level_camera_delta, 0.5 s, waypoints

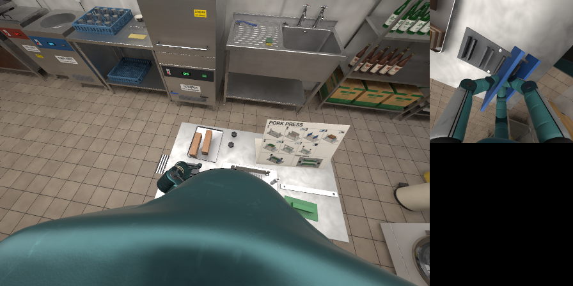R -158 761 200, 0 100 1, -17 1 -98, 0, tips 0 -13 153, 5 3 151, -6 3 150. Base. Camera 866, 0 88 48, 100 0 0

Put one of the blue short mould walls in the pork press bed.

R521461494500508500534t500531479i468481468m530483472 B500500500
